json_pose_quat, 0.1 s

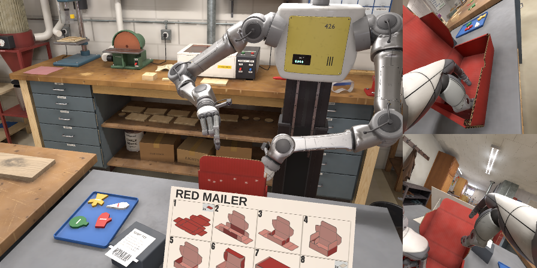R 560 -273 1083, 56 35 -75, 76 13 63, 34, tips 13 16 134, 16 85 135, 7 47 80, -11 43 72. L 544 -166 858, -1 -1 -100, -68 74 0, 22, tips 14 -24 134, 17 -78 135, 7 -47 81, -11 -44 72. Base. Camera 1480 -56 1568, -86 -26 -43, -28 96 -1
{"right": {"position": [0.560, -0.273, 1.083], "rotation": [0.123, 0.571, 0.741, 0.331], "gripper": 0.034, "thumb": [0.013, 0.016, 0.134], "index": [0.016, 0.085, 0.135], "middle": [0.007, 0.047, 0.080], "ring": [-0.011, 0.043, 0.072]}, "left": {"position": [0.544, -0.166, 0.858], "rotation": [0.004, 0.363, -0.932, 0.002], "gripper": 0.022, "thumb": [0.014, -0.024, 0.134], "index": [0.017, -0.078, 0.135], "middle": [0.007, -0.047, 0.081], "ring": [-0.011, -0.044, 0.072]}, "base": [0.000, 0.000, 0.000]}

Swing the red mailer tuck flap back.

{"right": {"position": [0.584, -0.259, 1.117], "rotation": [0.116, 0.586, 0.721, 0.350], "gripper": 0.031, "index": [0.016, 0.080, 0.135]}, "left": {"position": [0.543, -0.163, 0.849], "rotation": [0.003, 0.365, -0.931, -0.001], "gripper": 0.043, "thumb": [0.012, -0.009, 0.135], "index": [0.015, -0.089, 0.137]}}
